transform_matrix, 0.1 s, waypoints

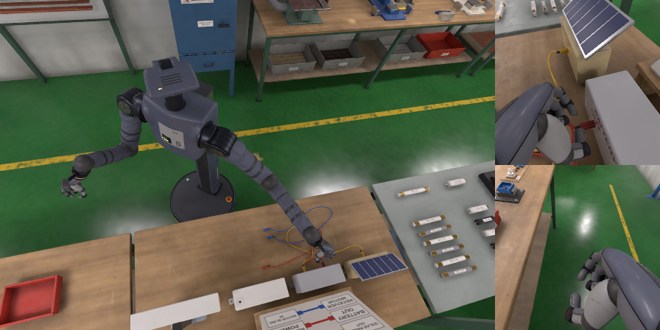R 503 -308 174, 35 26 -90, 34 -93 -14, 11, tips 17 29 106, 18 66 108, 6 44 74, -10 40 66, -22 39 60. L 222 863 63, 46 24 -85, 65 -75 14, 11, tips 18 -28 107, 17 -66 107, 7 -43 74, -10 -40 66, -22 -39 59. Base. Camera 584 508 1310, -47 -14 -87, -43 90 8
right matrix: 0.873 0.337 0.353 0.503 0.252 -0.931 0.264 -0.308 0.418 -0.141 -0.898 0.174; gripper: 0.011; thumb: 0.017 0.029 0.106; index: 0.018 0.066 0.108; middle: 0.006 0.044 0.074; ring: -0.010 0.040 0.066; little: -0.022 0.039 0.060
left matrix: 0.601 0.651 0.464 0.222 0.621 -0.746 0.242 0.863 0.503 0.143 -0.852 0.063; gripper: 0.011; thumb: 0.018 -0.028 0.107; index: 0.017 -0.066 0.107; middle: 0.007 -0.043 0.074; ring: -0.010 -0.040 0.066; little: -0.022 -0.039 0.059
base: 0.000 0.000 0.000

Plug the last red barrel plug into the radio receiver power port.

right matrix: 0.873 0.337 0.354 0.502 0.252 -0.931 0.264 -0.308 0.418 -0.141 -0.897 0.174; gripper: 0.012; thumb: 0.017 0.028 0.106; middle: 0.006 0.043 0.074; little: -0.021 0.039 0.059
left matrix: 0.706 0.513 0.488 0.196 0.500 -0.850 0.169 0.799 0.501 0.125 -0.856 0.102; gripper: 0.012; thumb: 0.017 -0.028 0.106; index: 0.017 -0.067 0.108; middle: 0.006 -0.044 0.074; ring: -0.010 -0.041 0.066; little: -0.021 -0.039 0.059
base: 0.000 0.000 -0.001
